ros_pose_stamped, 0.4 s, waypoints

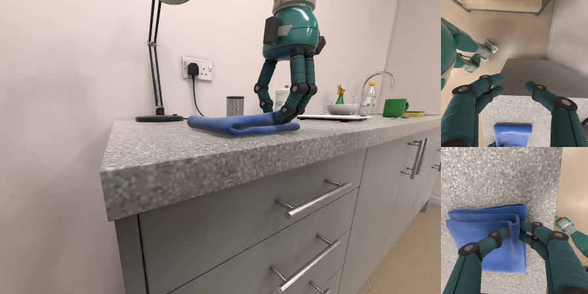R 502 -5 946, 8 8 -99, -72 -69 -11, 17, tips 0 -18 145, 12 17 146, -12 16 146. L 282 298 1036, 0 0 -100, 71 70 0, 36, tips 0 27 145, 12 -26 146, -12 -26 147. Camera 185 22 950, 95 23 -22, 24 -97 0
right_pose: {position: {x: 0.5018, y: -0.0049, z: 0.9457}, orientation: {x: -0.918, y: 0.394, z: -0.021, w: 0.051}}
right_gripper: {position: 0.0170}
right_thumb: {thumb_x: 0.0000, thumb_y: -0.0179, thumb_z: 0.1451}
right_index: {index_x: 0.0115, index_y: 0.0166, index_z: 0.1464}
right_middle: {middle_x: -0.0115, middle_y: 0.0158, middle_z: 0.1464}
left_pose: {position: {x: 0.2819, y: 0.2979, z: 1.0363}, orientation: {x: -0.385, y: -0.923, z: -0.002, w: 0.001}}
left_gripper: {position: 0.0360}
left_thumb: {thumb_x: 0.0000, thumb_y: 0.0270, thumb_z: 0.1454}
left_index: {index_x: 0.0115, index_y: -0.0262, index_z: 0.1463}
left_middle: {middle_x: -0.0115, middle_y: -0.0260, middle_z: 0.1466}

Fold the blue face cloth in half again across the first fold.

right_pose: {position: {x: 0.5056, y: -0.0011, z: 0.9458}, orientation: {x: -0.918, y: 0.394, z: -0.021, w: 0.051}}
right_gripper: {position: 0.0048}
right_thumb: {thumb_x: 0.0000, thumb_y: -0.0120, thumb_z: 0.1451}
right_index: {index_x: 0.0115, index_y: 0.0093, index_z: 0.1465}
right_middle: {middle_x: -0.0115, middle_y: 0.0080, middle_z: 0.1465}
left_pose: {position: {x: 0.2822, y: 0.2983, z: 1.0364}, orientation: {x: -0.389, y: -0.921, z: -0.002, w: 0.002}}
left_gripper: {position: 0.0363}
left_thumb: {thumb_x: 0.0000, thumb_y: 0.0274, thumb_z: 0.1457}
left_index: {index_x: 0.0115, index_y: -0.0258, index_z: 0.1463}
left_middle: {middle_x: -0.0115, middle_y: -0.0271, middle_z: 0.1464}
